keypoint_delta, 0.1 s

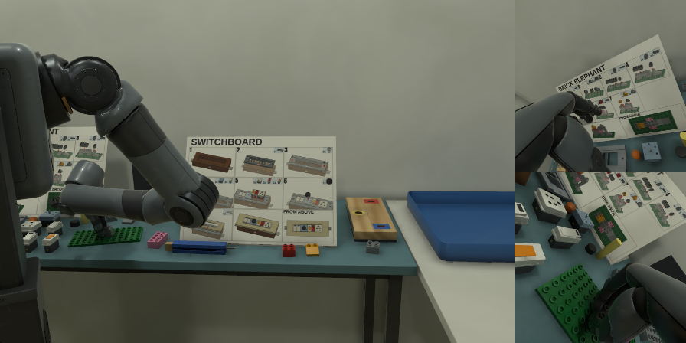R -449 499 1213, 15 98 12, -36 -6 93, 15, tips 17 33 122, 24 57 122, 6 73 126, -14 43 56. L -655 241 1279, 0 100 0, 38 0 -92, 96, tips 17 13 122, 29 -106 123, 6 -107 125, -18 -107 121. Base. Camera 1286, -1 27 96, 100 3 0

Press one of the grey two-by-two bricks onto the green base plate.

R502513500496499511507501483t504531486i499492497m500475490r500500500 L500501502500500500500501500 B500500500
